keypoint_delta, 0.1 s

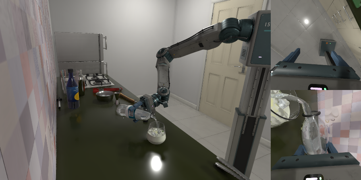R 0 369 766, -77 35 -53, -30 -94 -18, 63. L 959 62 389, 0 100 0, -93 0 35, 110. Camera 476, 1 29 96, 100 -2 0

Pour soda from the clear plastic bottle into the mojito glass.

R506506504505492488495506514 L501500500499500501499500501
